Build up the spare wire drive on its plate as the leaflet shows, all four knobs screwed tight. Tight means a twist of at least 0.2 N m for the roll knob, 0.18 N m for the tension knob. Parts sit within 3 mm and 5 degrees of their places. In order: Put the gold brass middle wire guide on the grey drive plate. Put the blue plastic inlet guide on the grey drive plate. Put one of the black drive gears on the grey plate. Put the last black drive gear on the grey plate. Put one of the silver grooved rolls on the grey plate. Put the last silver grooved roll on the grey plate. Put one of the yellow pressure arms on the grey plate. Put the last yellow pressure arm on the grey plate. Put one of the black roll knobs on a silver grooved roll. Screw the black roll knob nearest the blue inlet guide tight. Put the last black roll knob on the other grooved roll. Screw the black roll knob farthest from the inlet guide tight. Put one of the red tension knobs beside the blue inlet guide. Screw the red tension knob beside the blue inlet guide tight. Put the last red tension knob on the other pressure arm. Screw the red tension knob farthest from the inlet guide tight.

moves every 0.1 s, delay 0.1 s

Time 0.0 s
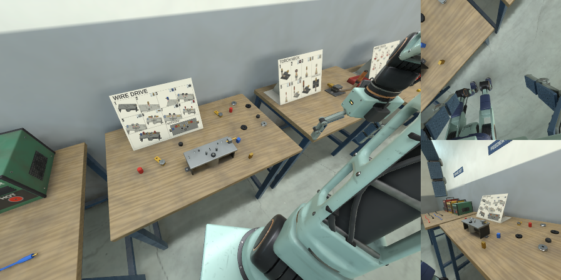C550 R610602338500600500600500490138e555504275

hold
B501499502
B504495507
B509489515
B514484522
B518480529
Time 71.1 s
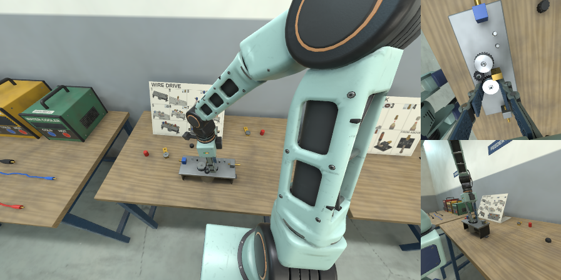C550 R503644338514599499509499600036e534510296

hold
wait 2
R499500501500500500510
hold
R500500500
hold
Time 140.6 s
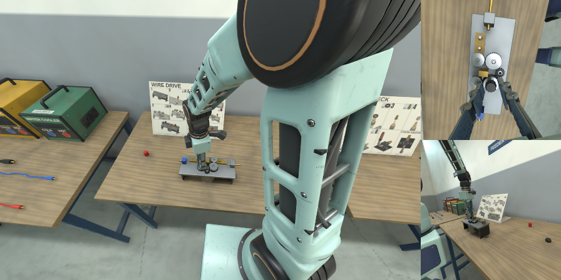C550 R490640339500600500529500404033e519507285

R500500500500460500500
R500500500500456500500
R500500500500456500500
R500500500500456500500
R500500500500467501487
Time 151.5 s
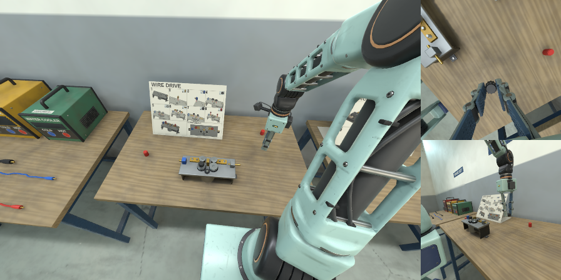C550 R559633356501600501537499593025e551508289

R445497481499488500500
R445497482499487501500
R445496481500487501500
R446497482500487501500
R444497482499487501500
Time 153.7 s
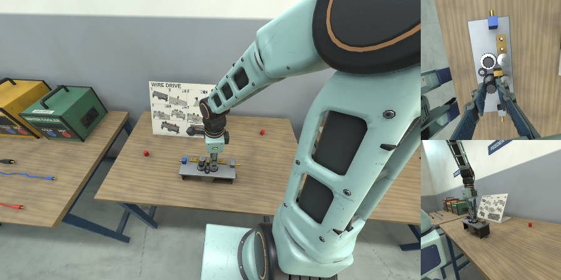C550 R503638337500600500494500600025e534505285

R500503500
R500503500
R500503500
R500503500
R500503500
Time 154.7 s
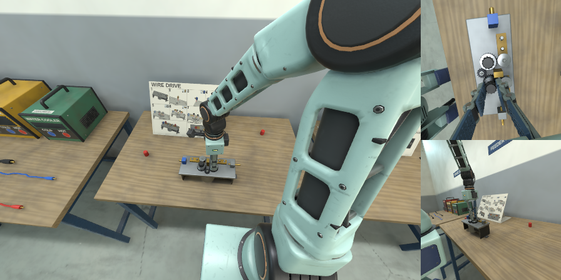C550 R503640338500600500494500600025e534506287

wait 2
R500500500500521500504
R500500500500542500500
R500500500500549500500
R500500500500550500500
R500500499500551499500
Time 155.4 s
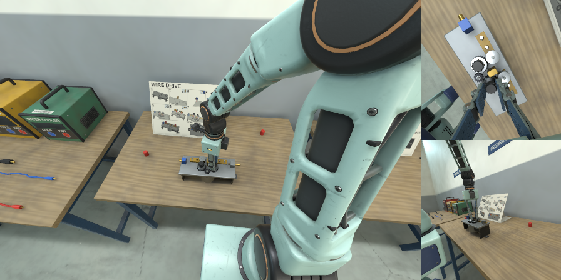C550 R503640338500600500542500591025e532506286

R500500499500550499500
R500500499500550500500
R500500499500546500510
R500500499500529500507
R501500499500506500500
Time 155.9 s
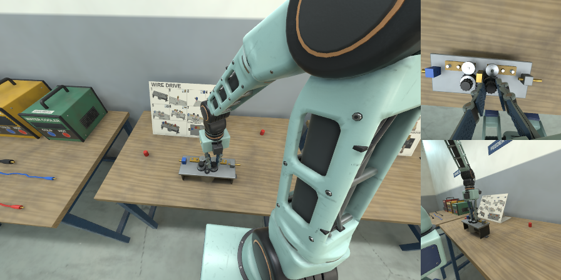C550 R503640338500600500598500518025e529506284

R500499499500478500500
R500499499500456500500
R500499499500446500500
R500500500500444500500
R500501500499445500500
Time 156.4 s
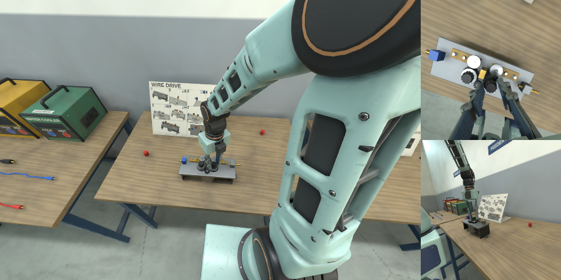C550 R503640338500600500579500561032e530505285

R500500500500445500500
R500500500500445500500
R500500500500449500488
R500500501500470500500
R500500500500496500500
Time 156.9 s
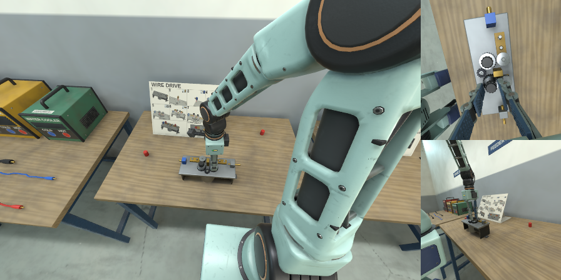C550 R503640338500600500488500599030e534506286

R500500500500523500500
R500500500500544500500
R500500500500552500494
R500500500500554500500
R500500500500553500500
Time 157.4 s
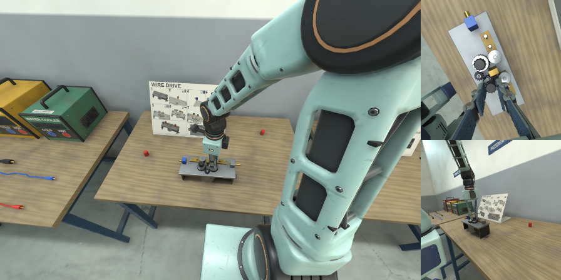C550 R503640338500600500535500594024e532506286

R500500500500553500500
R500500500500554499500
R500500500500551499510
R500500500501532500508
R500500500501508500500
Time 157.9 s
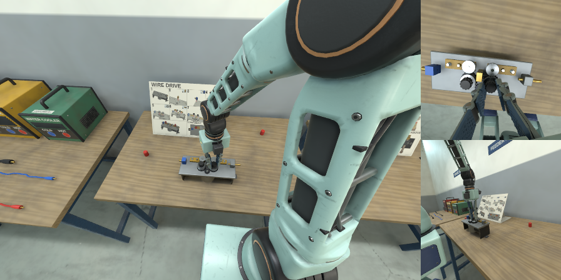C550 R503640338500600500598500520026e529506284

R501500500500479500500
R500500500500456500500
R500500500500447500500
R500500500500445500500
R500500500499446500500
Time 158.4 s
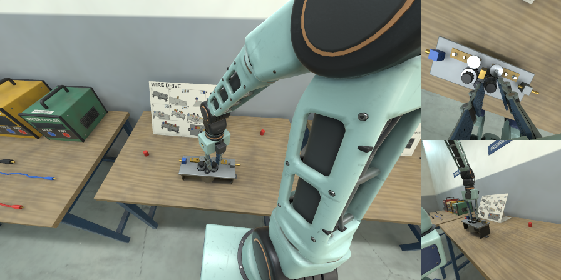C550 R503640338500600500579500561033e530505285

R500500500499446500500
R500500500500445500500
R500500500500450500487
R500500500500470500500
R500500500500494500500
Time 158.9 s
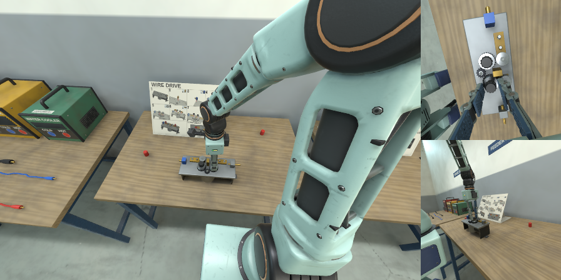C550 R503640338501600500490500599031e534506287

R500500500500522500500
R500500500500544500500
R500500500500553500494
R500500500500554500500
R500500500500553500500
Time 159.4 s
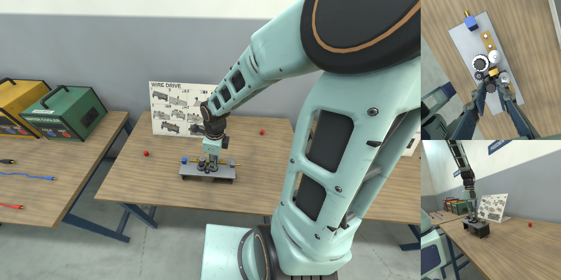C550 R503640338500600500535500594025e532506286

R500500500501553500500
R500500500501553499500
R500500500500551499510
R500500500500532500508
R500500500500508500500
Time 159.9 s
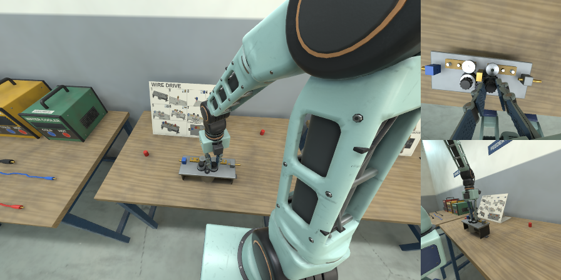C550 R503640338500600500598500520025e529505284

R500500500500479500500
R500500500500456500500
R500500500500446500500
R500500500500445500500
R500500500499445500500
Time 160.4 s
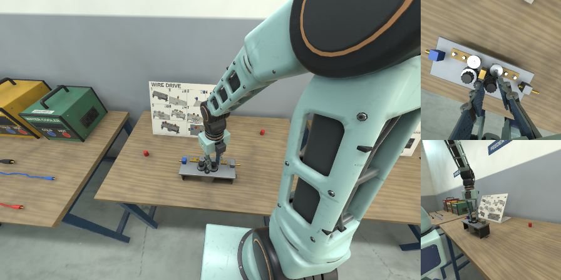C550 R503640338500600500579499561033e530505285

R500500500499446500500
R500500500500445501500
R500500500500449501500
R500500500500469500500
R500500500500489500500
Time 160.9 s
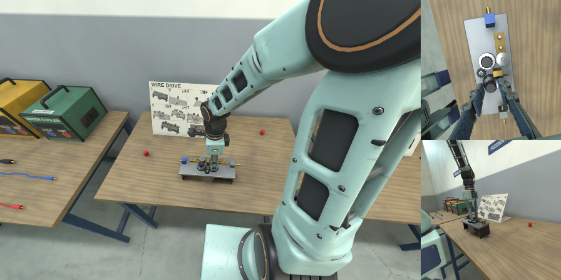C550 R503640338500600500489500599033e534506286

hold
hold
R500500500500502500487
R500500500500506500500
R500500500500524499500
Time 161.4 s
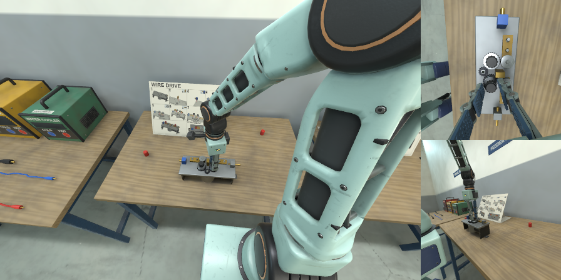C550 R503640338500600500480500598031e534506286

R500500500500543499500
R500500500500553500500
R500500500500553500494
R500500500500553500500
R500500500500553500500
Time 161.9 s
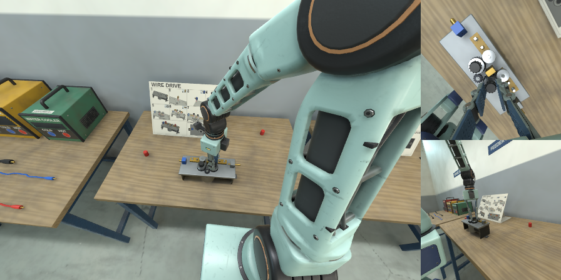C550 R503640338500600500554500584025e531506285

R500500500500553499500
R500500500500550499510
R500500500501533500507
R500500500501508500500
R501500500500479500500
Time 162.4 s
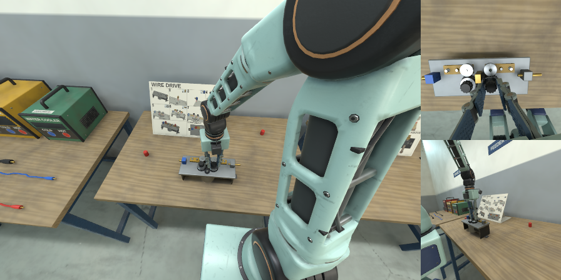C550 R503640338500600500599500512032e528505284

R500500500499456500500
R500500500500447500500
R500500500500445500500
R500500500500446500500
R500500500500445500500
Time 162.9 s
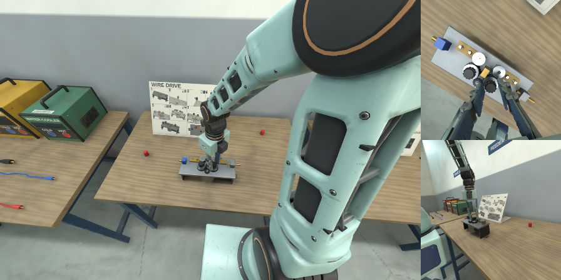C550 R503640338500600500565500576032e531506285

R500500500500446500500
R500500500499450500488
R500500500499469500500
R500500500500494500500
R500500499500523500500
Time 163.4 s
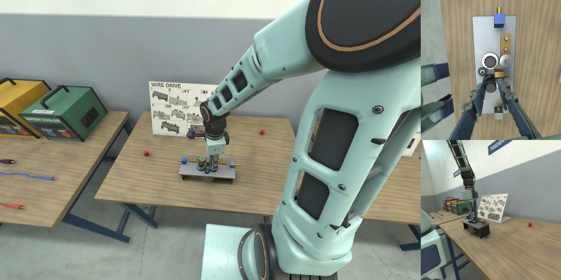C550 R503640338501600500482500598026e534506287

R500500500500544500500
R500500500500552500500
R500500500501554500494
R500500500501554500500
R500500500500553500500
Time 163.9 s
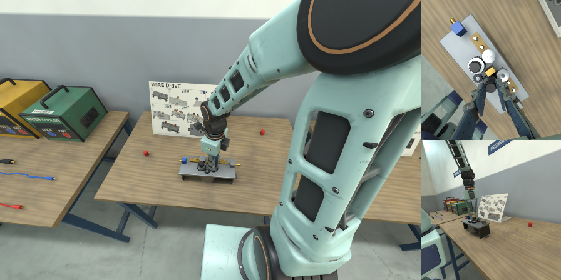C550 R503640338500600500554500584025e531506285

R500500500500554499500
R500500500500550499510
R500500500500531500507
R500500500500512500500
hold
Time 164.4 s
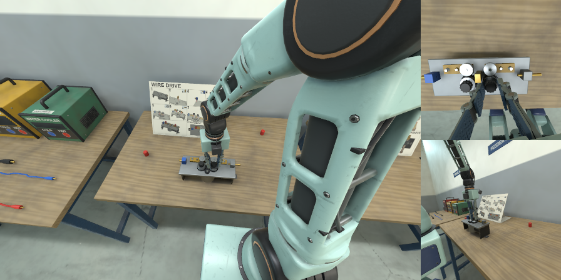C550 R503640337500600500599500513032e528505284

R500500500500500500500
R500500500500501500500
R500500500500497500500
R500500500500477500500
R500500500500456500500
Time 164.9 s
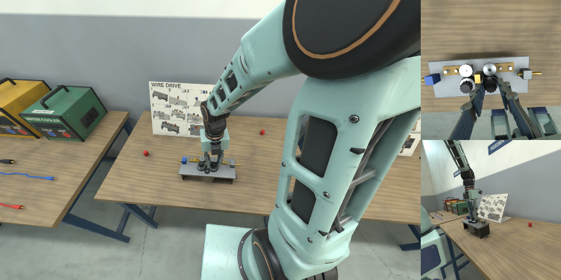C550 R503640337500600500599500517032e528505284

R500500500500447500500
R500500500500445500500
R500500500500445500500
R500500500499445501500
R500500500499445500500
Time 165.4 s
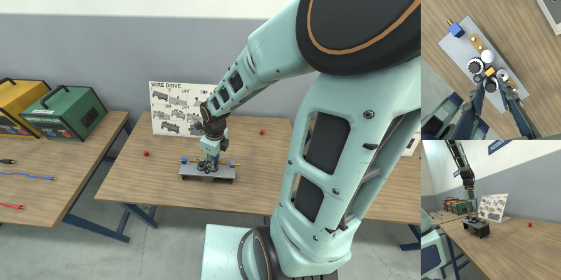C550 R503640338500600500538499592032e531506285

R500500500500449500488
R499500500500470500500
R500500500500495500500
R500500500500522500500
R500500500500544500500
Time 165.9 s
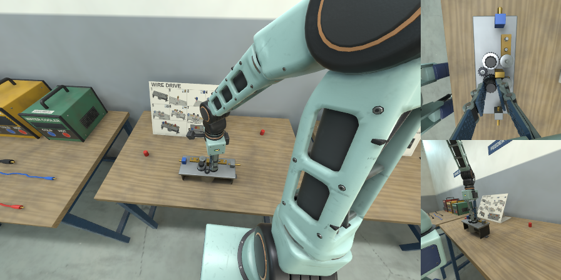C550 R503640338500600500488500599025e534506286

R500500500500553500494
R500500500500554500500
R500500500500553500500
R500500500500554500500
R500500500500554499500
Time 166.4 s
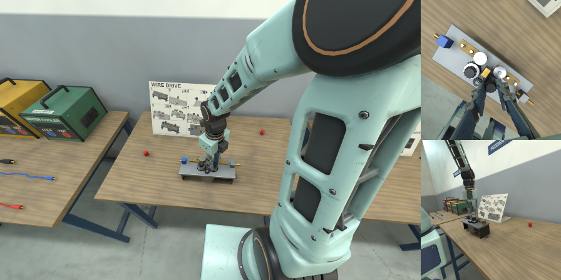C550 R503640338500600500576500565025e530506285

R500500500500550499510
R500500500501533500507
R500500500501508500500
R500500500500479500500
R500500500499456500500
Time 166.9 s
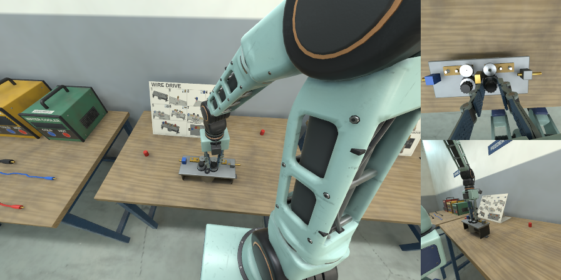C550 R503640338500600500598500517032e528505284

R501500500500448500500
R500500500500446500500
R500500500500445500500
R500500500500445500500
R500500500500445500500
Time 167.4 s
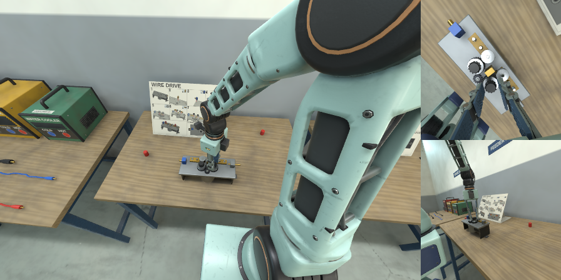C550 R504640338500600500538500593032e531506285

R500500500499449500500
R500500500499469500500
R500500500500490500500
hold
R500500500500500500500
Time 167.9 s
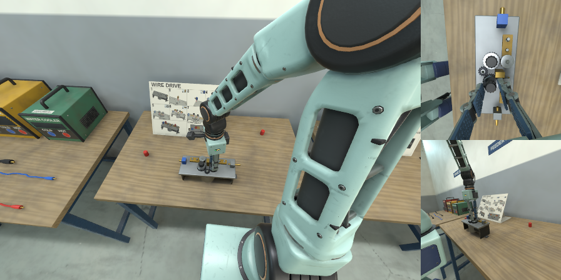C550 R503640338501600500480500598032e534506287

R500500500
R500500500500500500488
R500500500500501500500
R500500500500506500500
R500500500500524500500
R500500500500543500500
R500500500500553500494
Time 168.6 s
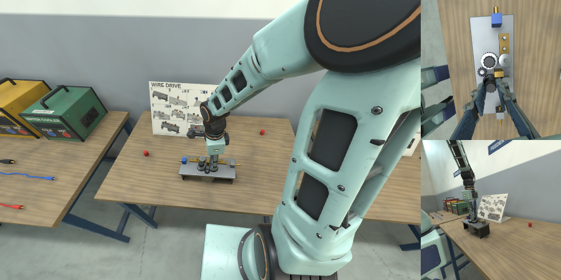C550 R503640338500600500496500600025e533506286

R500500500500553500500
R500500500501554500500
R500500500501554499500
R500500500500554499500
R500500500500549500510
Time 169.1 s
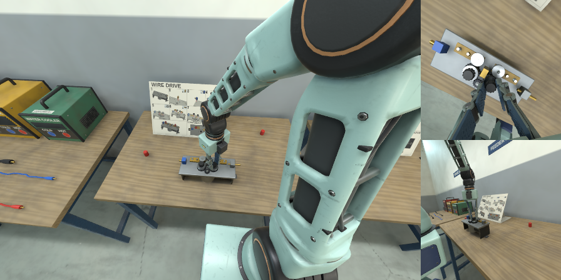C550 R503640338500600500583500556025e529505284

R500500500500532500507
R500500500500512500500
hold
hold
R500500500500500500500
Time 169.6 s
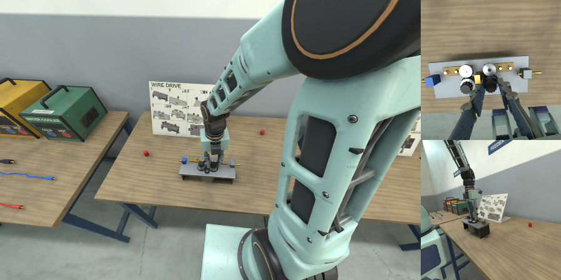C550 R503640338500600500599500510032e528505284

R500500500500497500500
R500500500500477500500
R500500500500456500500
R501500500500447500500
R500500500500446500500
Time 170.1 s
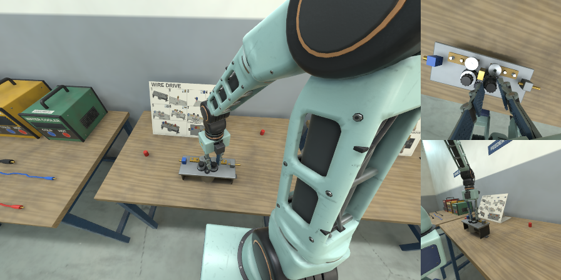C550 R503640338500600500585500553032e529505284

R500500500500445500500
R500500500499446500500
R500500500499445500500
R500500500500450501488
R500500500500469501500
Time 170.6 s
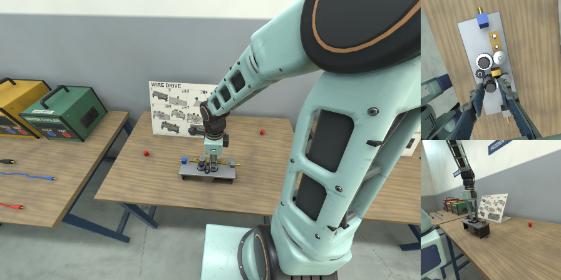C550 R503640338501600500498500600032e533506286

R500500500500495500500
R500500500500523500500
R500500500500544500500
R500500500500552500494
R500500500500554499500
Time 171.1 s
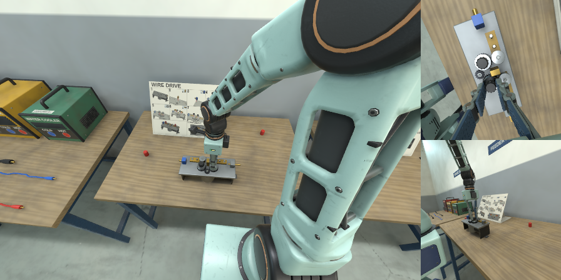C550 R503640338500600500525500597025e533506286

R500500500500554499500
R500500500500551500500
R500500500501538500500
R500500500500524500500
R500500500500518500500
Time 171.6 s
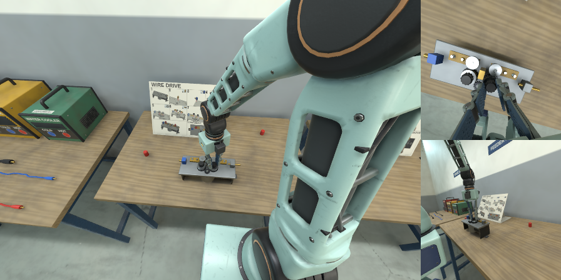C550 R503640338500600500590500543025e529505284

R500500500500518500500
R500500500500518500500
R500500500500516500510
R500500500500511500507
R500500500500501500500
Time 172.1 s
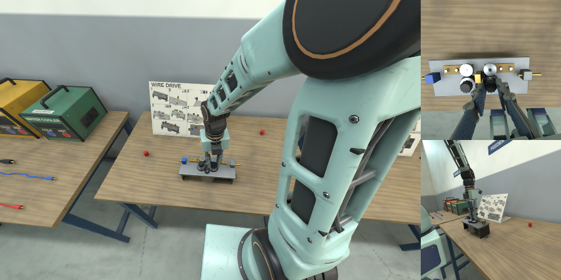C550 R503640338500600500599500512028e528505284

R500500500500478500500
R500500500500456500500
R500500500500447500500
R500500500500446500500
R500500500500445500500
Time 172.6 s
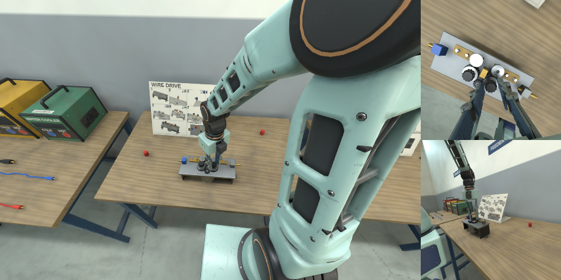C550 R503640338500600500573500568032e530505284

R500500500500445500500
R500500500500445500500
R500500500499450500488
R500500500499469500500
R500500500500494500500
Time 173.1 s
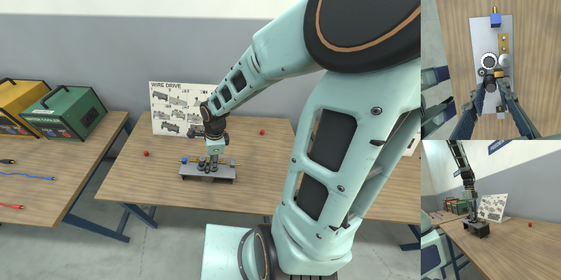C550 R503640338501600500484500599026e533506286

R500500500500522500500
R500500500500544500500
R500500500500553500494
R500500500501554500500
R500500500501555500500
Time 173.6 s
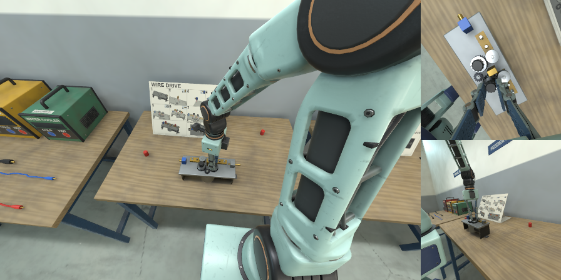C550 R503640338500600500544500590025e532506286

R500500500500555500500
R500500500500554500500
R500500500500550499510
R500500500500531500507
R500500500500510500500
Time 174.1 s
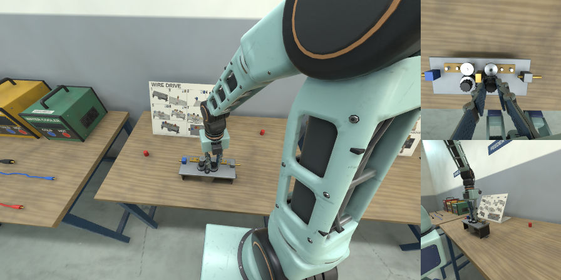C550 R503640338500600500599500515027e528505284

R501500500500495500500
R500500500500486500500
R500500500500482500500
R500500500500481500500
R500500500500481500500
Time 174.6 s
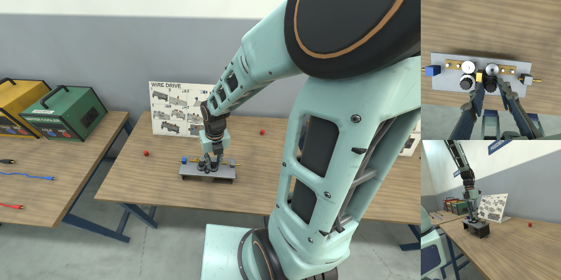C550 R503640338500600500595500531032e528505284

R500500500500479500500
R500500500500467500500
R500500500500453500500
R500500500500446500500
R500500500499446500500
